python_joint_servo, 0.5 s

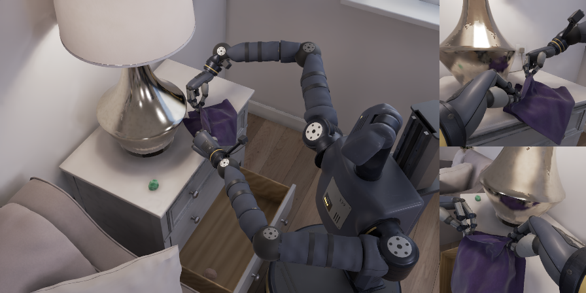R joints 45 112 -54 87 -27 56 149, 406 -559 805, 11 47 -88, 99 1 13, 0, tips 18 42 124, 25 52 126, 6 46 124, -10 43 56, -22 42 51. L joints 89 -20 -97 69 24 -13 109, 407 -429 788, -23 -76 -61, -65 59 -48, 0, tips 14 -41 126, 25 -48 125, 6 -51 127, -10 -43 56, -22 -42 51. Torso joints 392. Camera 692 661 2007, -19 -63 -75, -96 28 1
right.servo_j([0.780, 1.963, -0.937, 1.517, -0.473, 0.974, 2.599])
right.gripper.move(0.000)
right.move_thumb(0.018, 0.042, 0.124)
right.move_index(0.025, 0.052, 0.126)
right.move_middle(0.006, 0.046, 0.124)
right.move_ring(-0.010, 0.043, 0.056)
right.move_little(-0.022, 0.042, 0.051)
left.servo_j([1.551, -0.354, -1.698, 1.212, 0.418, -0.224, 1.902])
left.gripper.move(0.000)
left.move_thumb(0.014, -0.041, 0.126)
left.move_index(0.025, -0.048, 0.125)
left.move_middle(0.006, -0.051, 0.127)
left.move_ring(-0.010, -0.043, 0.056)
left.move_little(-0.022, -0.042, 0.051)
torso.move(0.392)

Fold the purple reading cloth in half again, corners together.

right.servo_j([0.657, 1.812, -0.777, 1.276, -0.463, 1.282, 2.762])
right.move_thumb(0.020, 0.072, 0.108)
right.move_index(0.018, 0.033, 0.118)
right.move_middle(0.005, 0.034, 0.116)
left.servo_j([1.519, -0.349, -1.698, 1.205, 0.371, -0.207, 1.870])
left.move_thumb(0.020, -0.080, 0.106)
left.move_index(0.018, -0.031, 0.116)
left.move_middle(0.004, -0.030, 0.114)
left.move_ring(-0.011, -0.042, 0.056)
left.move_little(-0.021, -0.041, 0.051)
